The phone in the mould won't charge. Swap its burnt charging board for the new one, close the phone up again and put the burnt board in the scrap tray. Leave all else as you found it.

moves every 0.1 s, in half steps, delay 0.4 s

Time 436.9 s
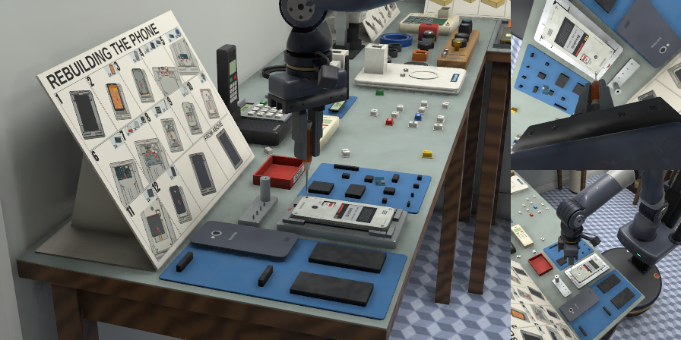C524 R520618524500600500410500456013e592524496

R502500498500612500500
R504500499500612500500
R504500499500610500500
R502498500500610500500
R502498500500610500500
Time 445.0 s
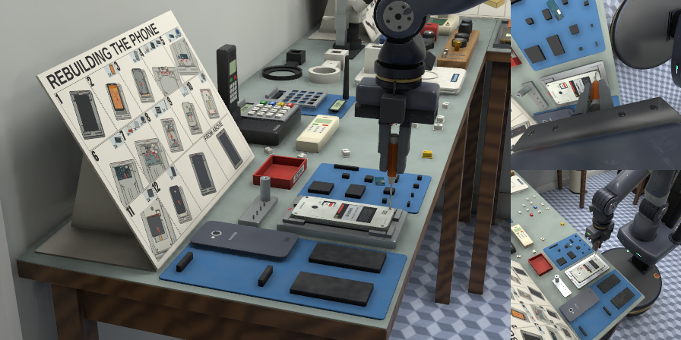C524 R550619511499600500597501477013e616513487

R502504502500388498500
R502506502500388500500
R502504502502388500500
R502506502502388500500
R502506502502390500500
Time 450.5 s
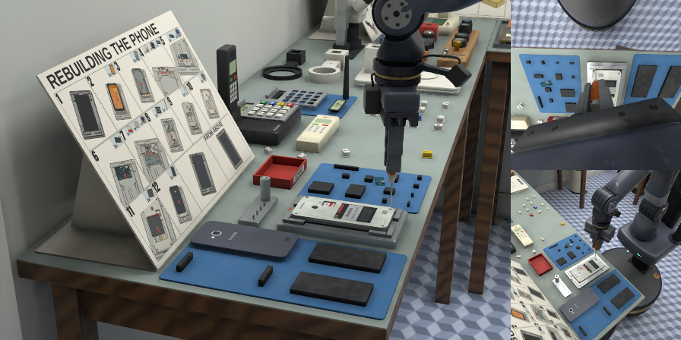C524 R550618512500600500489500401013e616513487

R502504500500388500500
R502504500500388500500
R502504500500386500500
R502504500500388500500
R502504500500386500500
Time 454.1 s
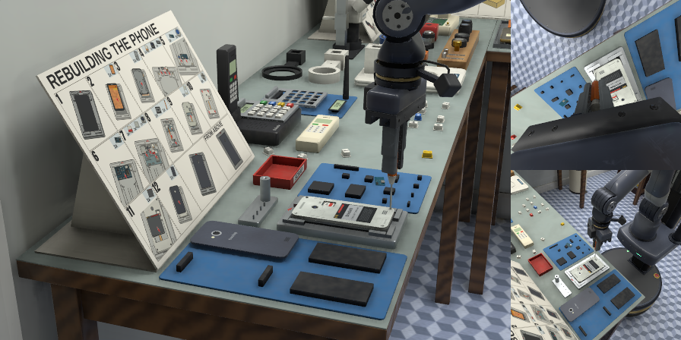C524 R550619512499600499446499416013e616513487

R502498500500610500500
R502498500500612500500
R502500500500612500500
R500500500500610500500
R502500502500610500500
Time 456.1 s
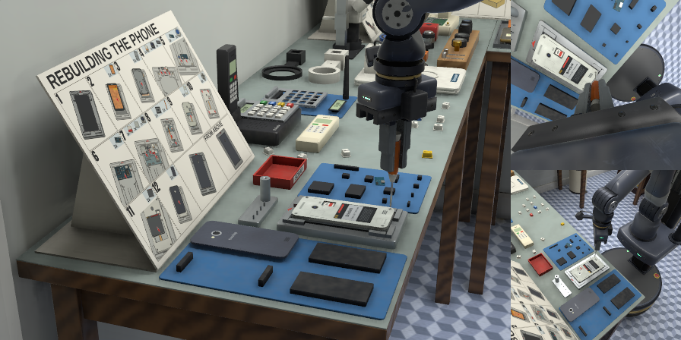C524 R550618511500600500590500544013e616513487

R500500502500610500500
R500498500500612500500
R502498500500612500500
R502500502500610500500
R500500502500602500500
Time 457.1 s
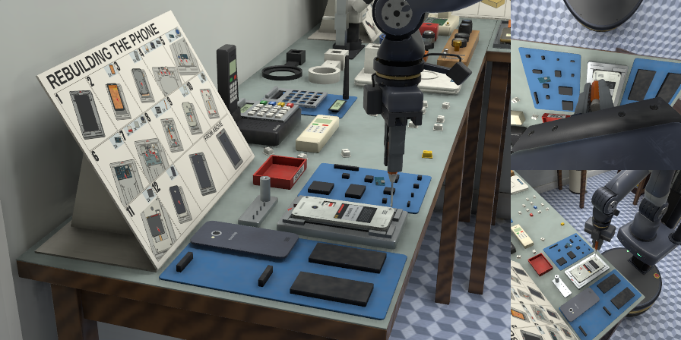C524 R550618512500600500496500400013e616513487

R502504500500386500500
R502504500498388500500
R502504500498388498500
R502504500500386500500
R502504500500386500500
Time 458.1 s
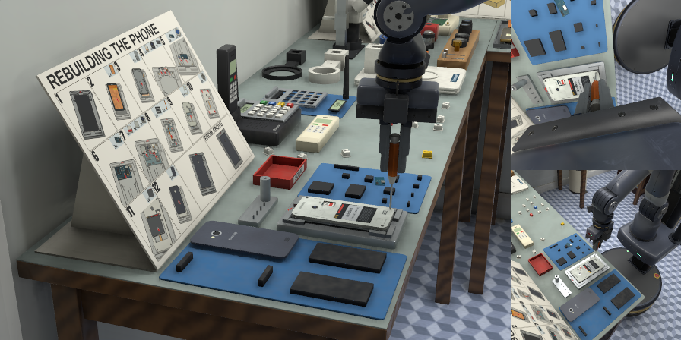C524 R550619511499600500599501486013e616513487

R502504502500386500500
R502504502500388498500
R502504500502388500500
R502504500502386500500
R502504500500386500500
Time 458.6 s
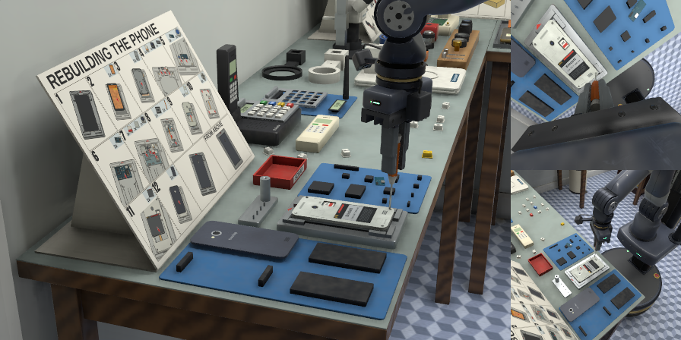C524 R550619511499600500561500579013e616513487

R502504502500388498500
R502504502500386498500
R502504500500388500500
R500504500502386500500
R500504500502386500500
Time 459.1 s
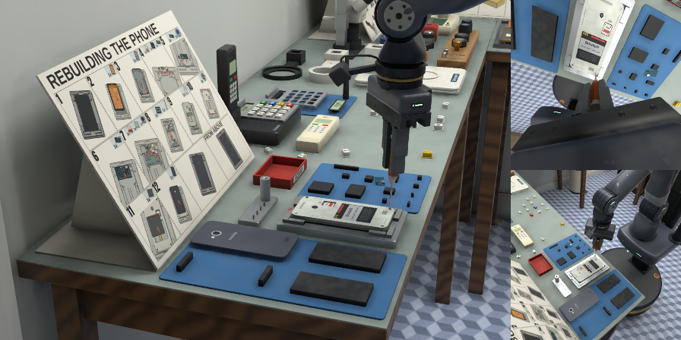C524 R550619512499600500462500593013e616513487

R500504500500386500500
R500504500500388500500
R500504500500386500500
R500504500500388500500
R500504500500394500500
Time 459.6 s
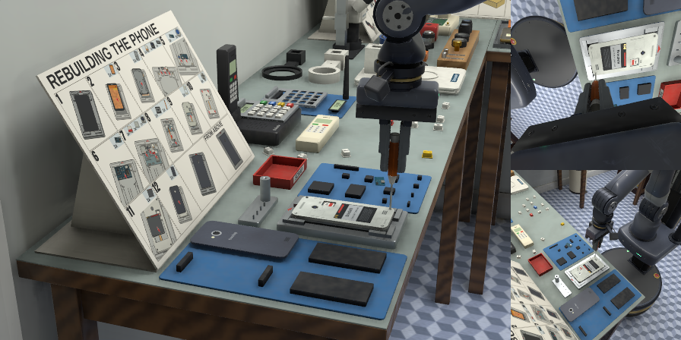C524 R550619512500600500401500513013e616513487

R500504500500434500500
R500504500500476500500
hold
hold
R500498500
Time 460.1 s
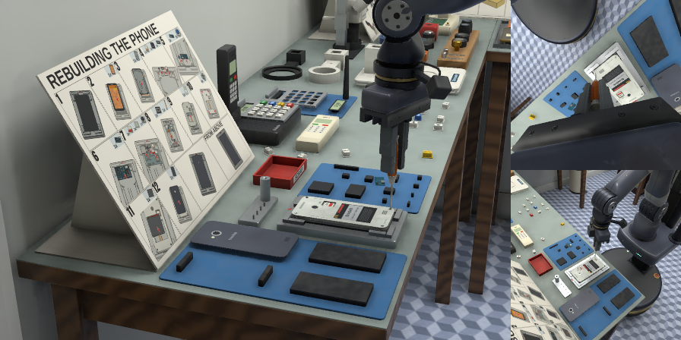C524 R550619512500600500437500422013e616513487

R500494500500506500500
R500494502500544500500
R502496502500588500500
R502500502500608500500
R502500502500612500500
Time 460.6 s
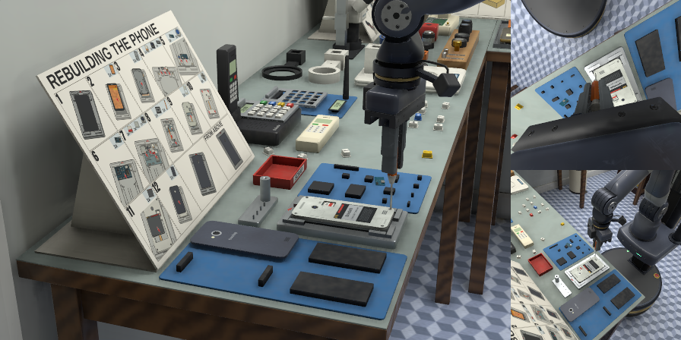C524 R550619512500600500445500416013e616513487

R502500500500610500500
R504498499500610500500
R502498500500612500500
R502500500500610500500
R502500500500610500500
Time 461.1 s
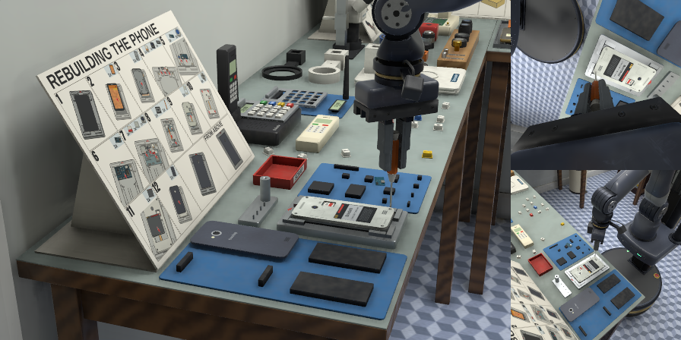C524 R550618512500600500403500477013e616513487

R502498500500612500500
R500498500500612500500
R500500500500612500500
R500500500500610500500
R502500500500610502500
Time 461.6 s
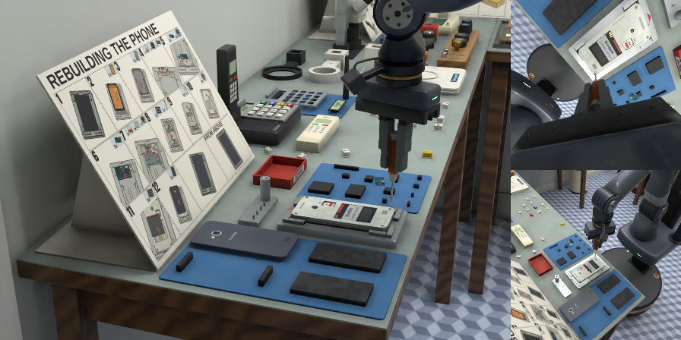C524 R550618512500600500430500572013e616513487

R502500500500612502500
R500500500498612500500
R500498500498612500500
R500498500500610500500
R500498498500610500500
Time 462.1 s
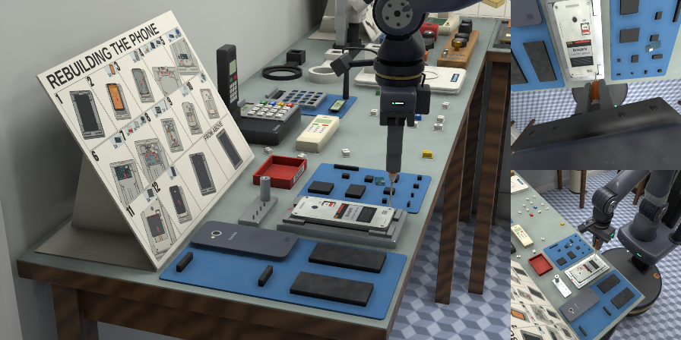C524 R550618511500600501527500596013e617513487

R500500500500612500500
R500500500500612500500
R500498500500612500500
R500498500500612500500
R500500502500612500500
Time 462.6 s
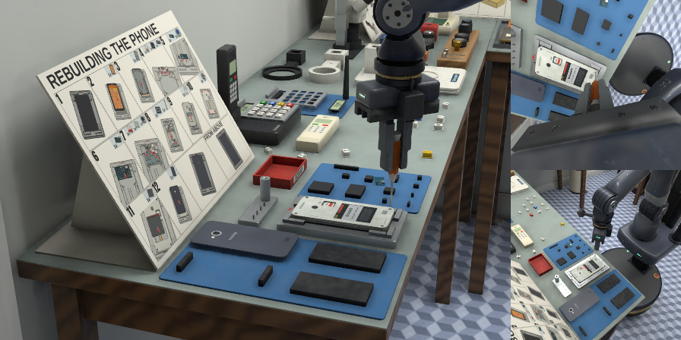C524 R550618511500600500597500525013e616513487

R500500502500612500500
R500498502500610502500
R500498502500610502500
R502500502500604500500
R500506500500566500500
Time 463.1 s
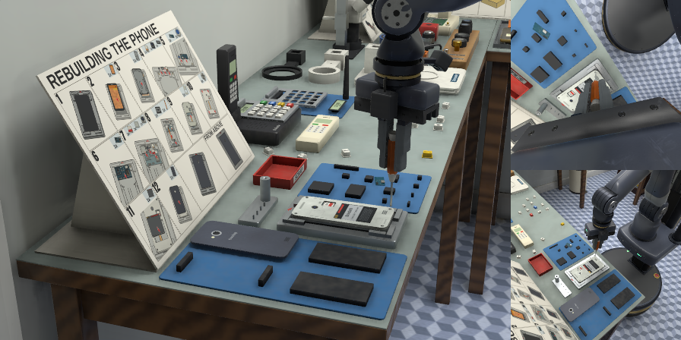C524 R550618511500600500569500428013e616513487

R500510500500516500500
R502508500500458500500
R502504500500412500500
R502504498500392500500
R502504500500388498500
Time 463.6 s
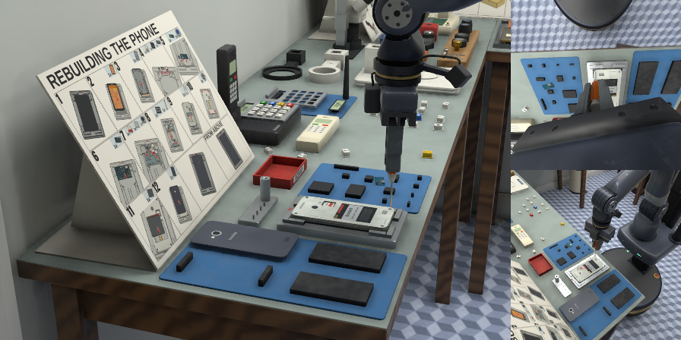C524 R550618512500600500487500401013e616513487

R502504500500386500500
R504504499500386500500
R504504499500388500500
R502504500500388500500
R502504500500386498500
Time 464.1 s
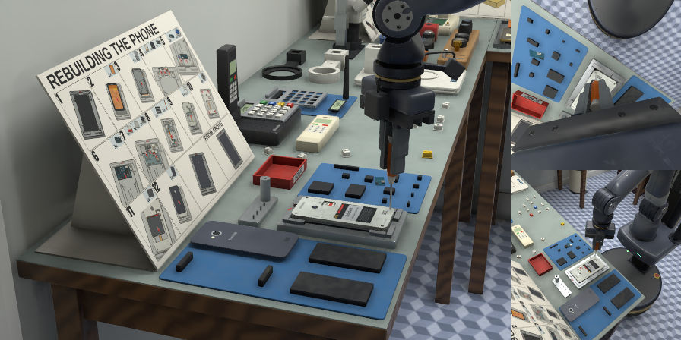C524 R550619511500600500556500417013e616513487

R502504500500386500500
R502504500500386500500
R502504502500388500500
R502504502500386500500
R502504502500386500500
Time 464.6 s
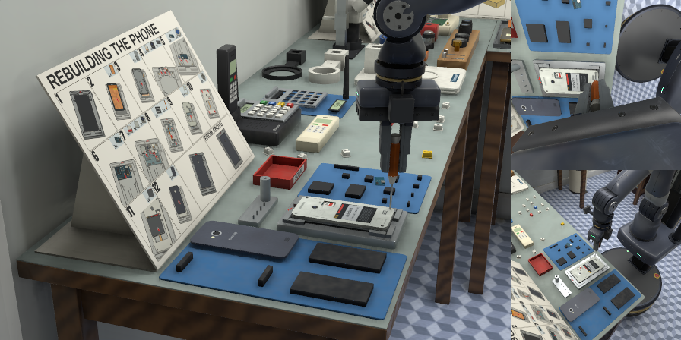C524 R550619511500600500600500508013e616513487

R500504500500386500500
R500504502500386500500
R500502502500386500500
R500502500500386500500
R500502500500388500500
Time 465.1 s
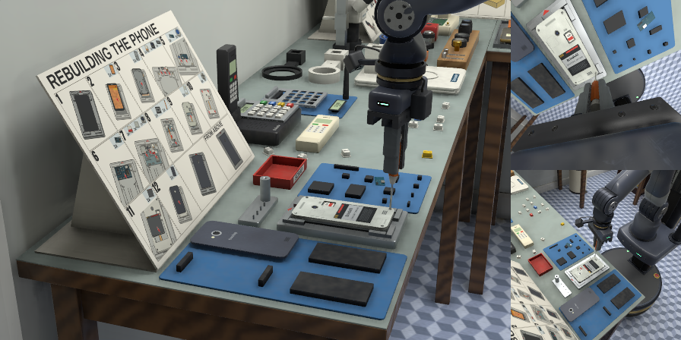C524 R550619511499600500544500590013e616513487

R500502500500388500500
R500502500500388500500
R500502500500386500500
R500502500500386500500
R500502502500384500500
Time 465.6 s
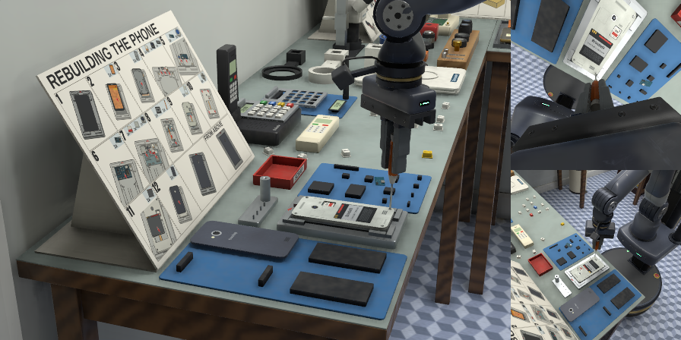C524 R550619512500600500444500583013e616513487

R500504500500386500500
R500504500500388500500
R500504500500386500500
R500504500500394500500
R502504500500432500500
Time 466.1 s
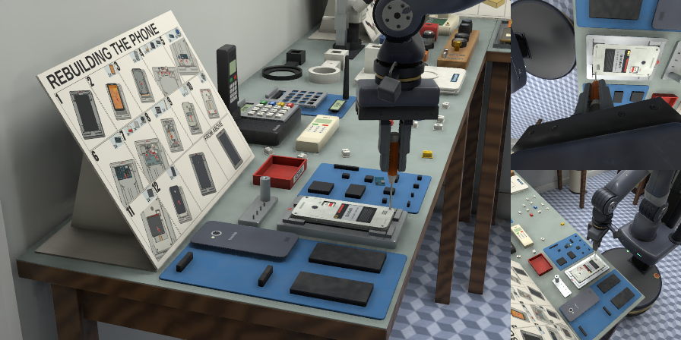C524 R550619512500600500400500492013e616513487

R502504500
R502504500500494500500
hold
hold
R502498500
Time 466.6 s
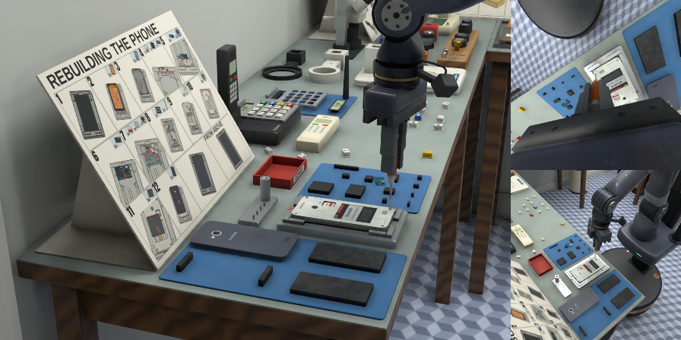C524 R550619512500600500444500417013e616513487

R502494500500508500500
R502494500500546500500
R502496502500586500500
R502498502500606500500
R502498502500612500500
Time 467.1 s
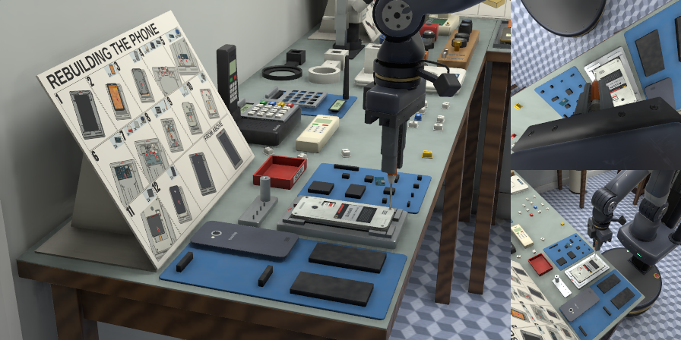C524 R550619512499600500446500416013e616513487

R502500500500612500500
R502500500498612500500
R500500500498612500500
R500498500500610500500
R502498500500610500500
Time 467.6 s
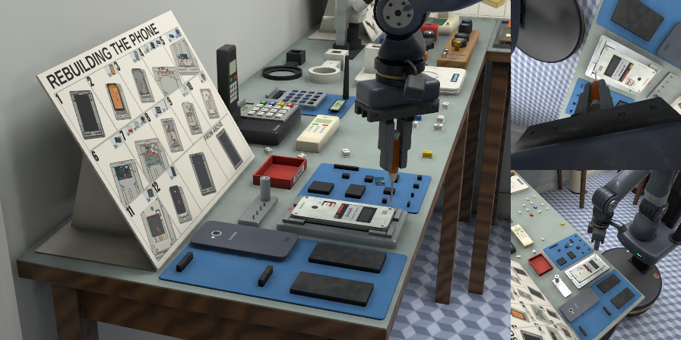C524 R550618512500600500403500476013e617513487

R502498500500610500500
R502500500498612500500
R502500500498612500500
R502498500500612500500
R500498500500610500500
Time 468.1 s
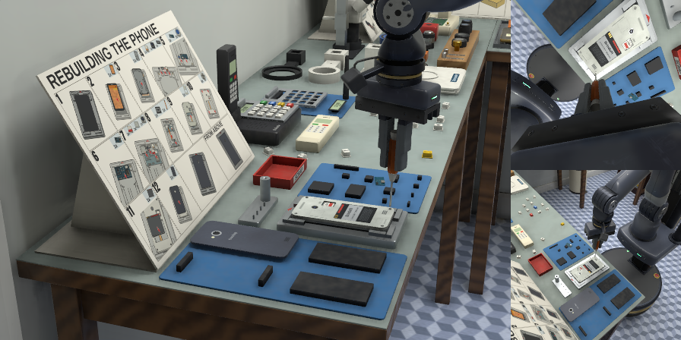C524 R550618512500600500430499572013e617513487

R500500500500610500500
R500500500500612500500
R500500500498610500500
R500498500498612500500
R500498500500612500500
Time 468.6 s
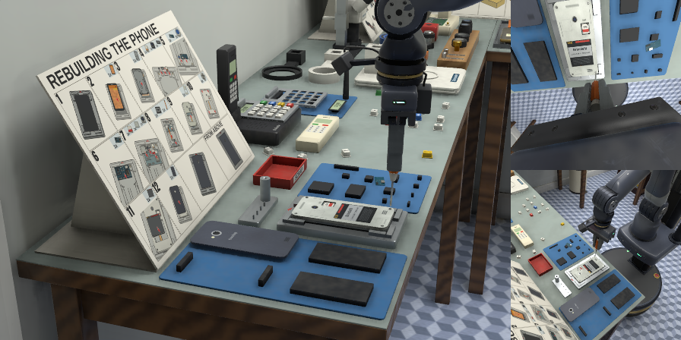C524 R550618511500600500527500596013e617513486

R500498500500610500500
R500500500500612500500
R500500500500610500500
R500500500500610500500
R500500502500612500500
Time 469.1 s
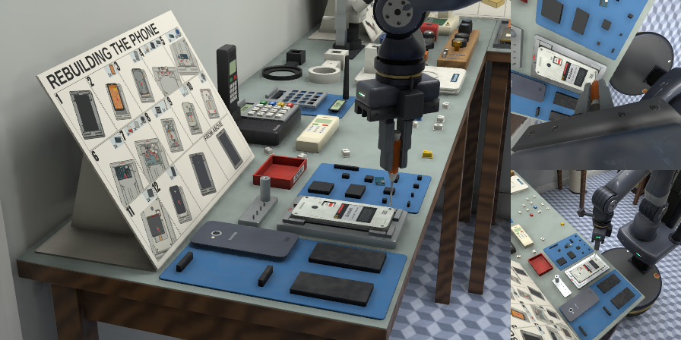C524 R550618511500600500597500524013e617513487

R500500502500612500500
R500498502500612500500
R500498502500610500500
R502500502500602500500
R502506500500566500500
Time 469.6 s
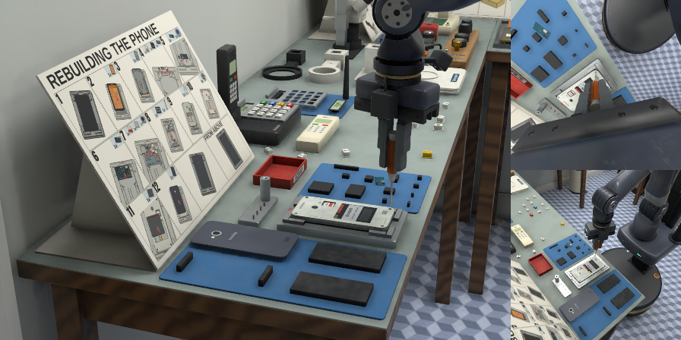C524 R550618511500600500570500428013e616513487

R500510500500516500500
R500506500500456500500
R502502500500412500500
R502504500500392502500
R502504500500386500500
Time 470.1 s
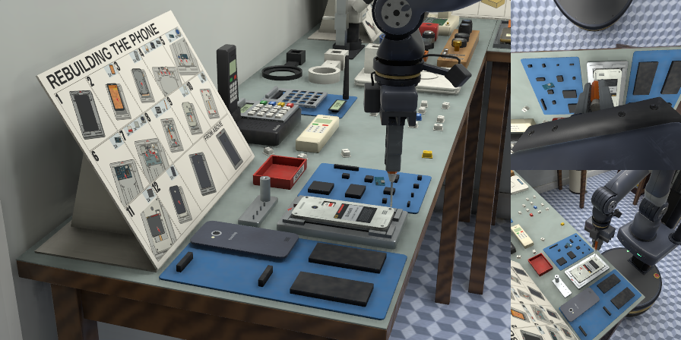C524 R550618512500600500486500401013e616513487

R502502498500386500500
R502504498500388500500
R502504500500386500500
R502504500500386500500
R502504500500388500500
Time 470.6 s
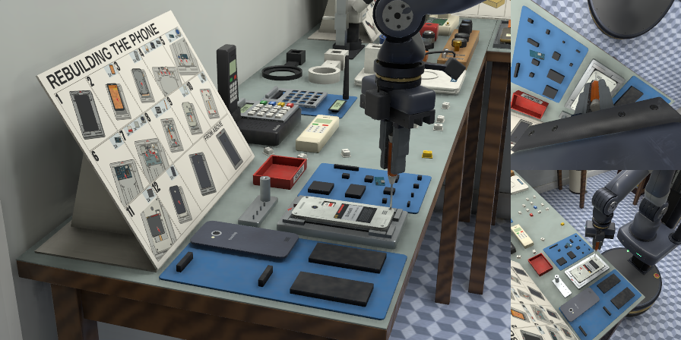C524 R550619511500600500557500418013e616513487

R502504500500386498500
R502504500500386498500
R502504500500386500500
R502504502498386500500
R502504502498386498500
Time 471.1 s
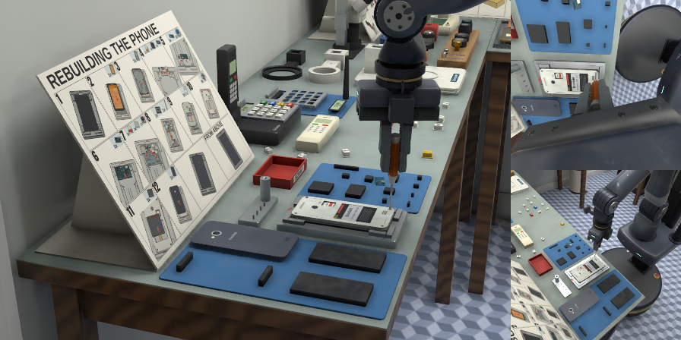C524 R550619511499600501600501507013e616513487

R502504502500388498500
R502504500502386500500
R502504500500386500500
R502502502500388500500
R500502502500386498500
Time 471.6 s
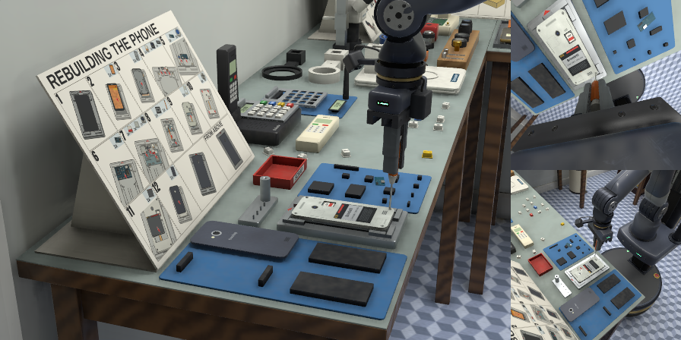C524 R550619511500600500543500590013e616513487

R500502502500386498500
R500502502500386500500
R500502502500386500500
R500502502502386500500
R500502500502386500500
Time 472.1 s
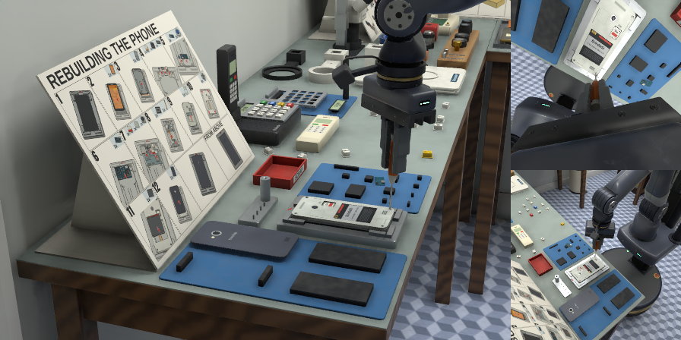C524 R550619512499600500444500583013e616513487

R502502500500386502500
R502502500500386500500
R500504500500388500500
R500504500500394500500
R502504500500434500500
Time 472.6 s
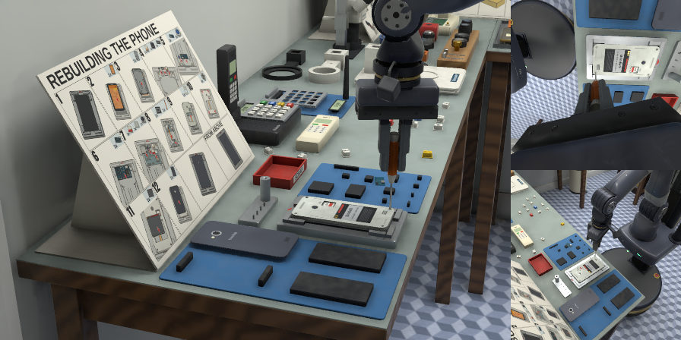C524 R550619512500600500400500493013e616513487

R502504500500474500500
hold
hold
R500498500
R500494500500508500500
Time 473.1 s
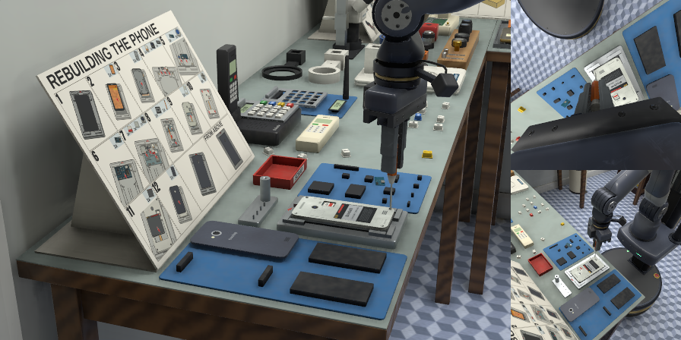C524 R550619512500600500444500417013e616513487

R500494502500546500500
R502496502500586500500
R502498502500606500500
R502500502500610500500
R502500502500610500500
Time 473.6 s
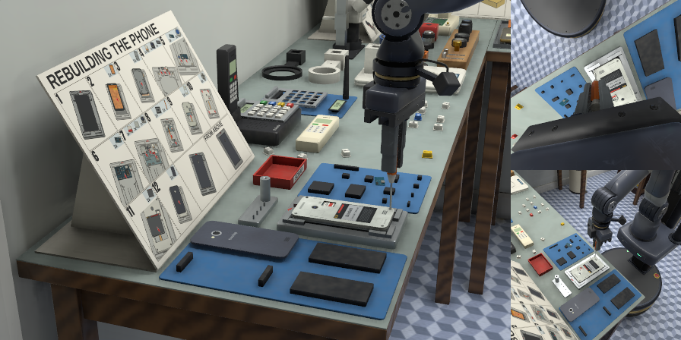C524 R550618512500600500444500417013e616513487

R502498500500612500500
R502498500500612500500
R502500500500612500500
R502500500498610500500
R502500500498612500500
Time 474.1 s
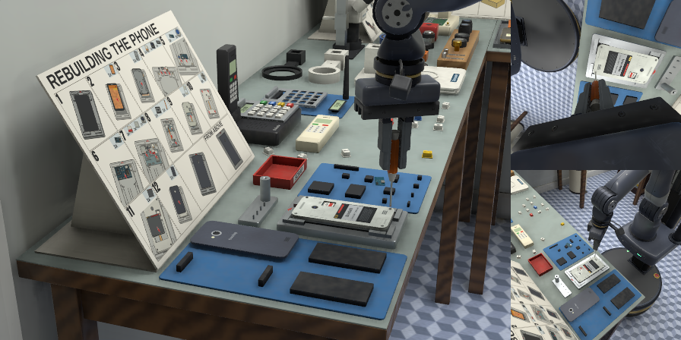C524 R550618512500600500400500496013e616513487

R502500500500610500500
R500500498500612500500
R500498498500612500500
R502498500500610500500
R502498500500610500500
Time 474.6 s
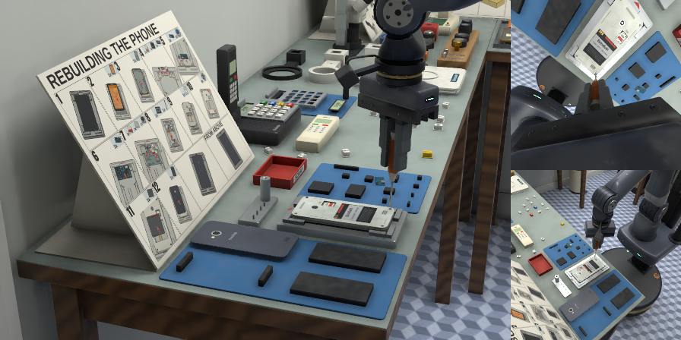C524 R550618512500600500447500585013e617513487

R502498500498610500500
R500500500498612500500
R500500500500612500500
R500500500500610500500
R500498500500612500500
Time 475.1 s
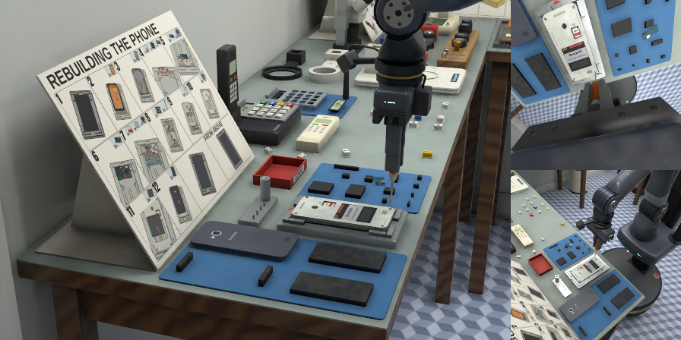C524 R550618511500600500546500589013e617513487

R500498500500612500500
R500500500500610500500
R500500502500610500500
R500500502500610500500
R500498502500612500500
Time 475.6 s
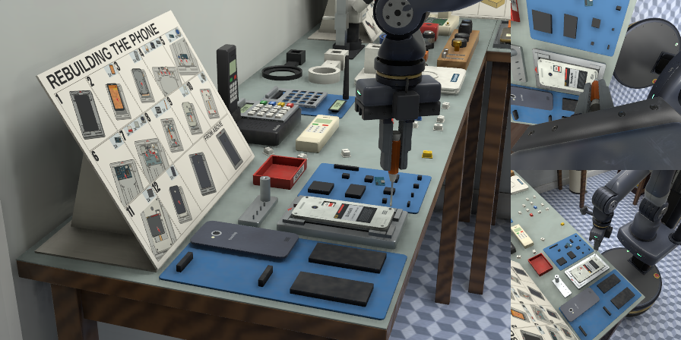C524 R550618511500600500600500503013e617513487

R500498500500612500500
R500498500500612500500
R500500500500602500500
R502506502500564500500
R502510502500516500500
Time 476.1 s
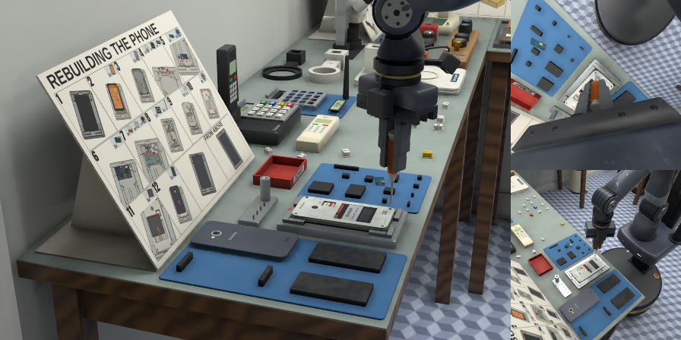C524 R550618511500600500553500415013e616513487

R502506500500458500500
R500504500500412500500
R500504498500392500500
R502504498500386500500
R502504498500386502500
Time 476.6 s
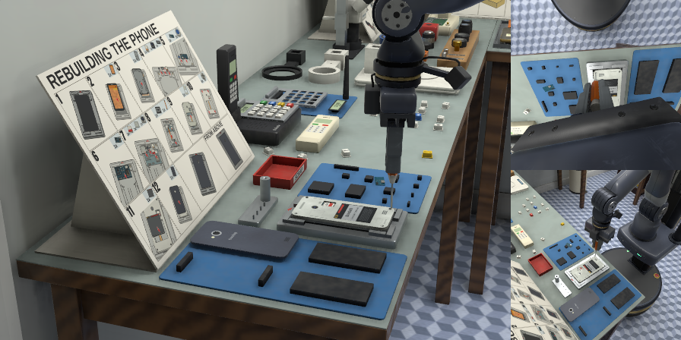C524 R550619512500600500487500401013e616513487

R502504500498388500500
R502504500498388500500
R502504500500386500500
R502504498500386500500
R502504500500386498500
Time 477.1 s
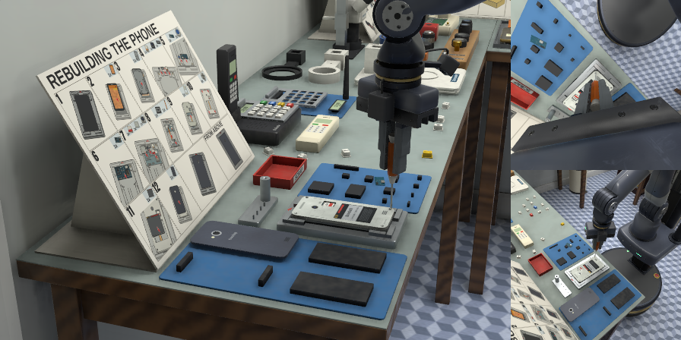C524 R550619511500600501573501431013e616513487

R502504500500386498500
R502504500500386498500
R502504500500386500500
R502504502498386500500
R502504502500386498500
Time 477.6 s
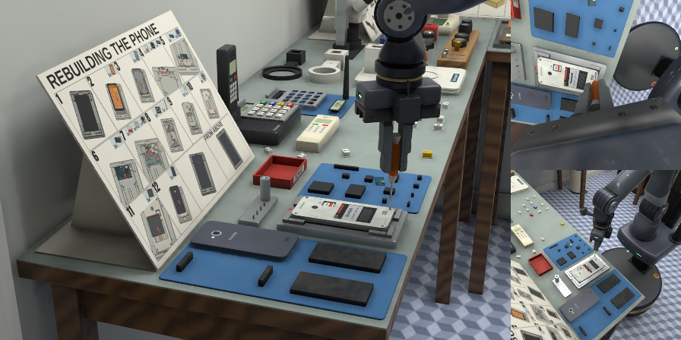C524 R550619511500600501596500528013e616513487

R500504502500388498500
R502504502500388500500
R502504502500388500500
R502504502502388500500
R500504502502386498500
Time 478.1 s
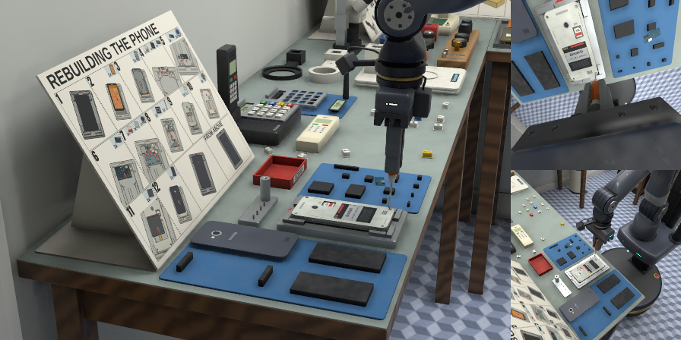C524 R550619511499600500523500597013e616513487

R500504502502386498500
R500504502500386500500
R500504500500386500500
R500504500502386500500
R502504500502386500500
